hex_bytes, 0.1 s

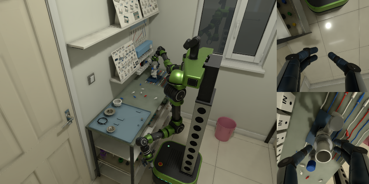R 206 1030 2100, 1 100 0, 99 -1 11, 55, tips 0 -36 145, 12 36 146, -12 36 147. L 74 1305 880, 0 100 0, 68 0 -73, 26, tips 0 22 146, 12 -21 146, -12 -21 146. Base. Camera 1980, 0 56 83, 100 0 0

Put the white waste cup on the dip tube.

7F780171D8008008008FA800800800800800800800800800800800800800800800CB0800800800800800800800800800800800800
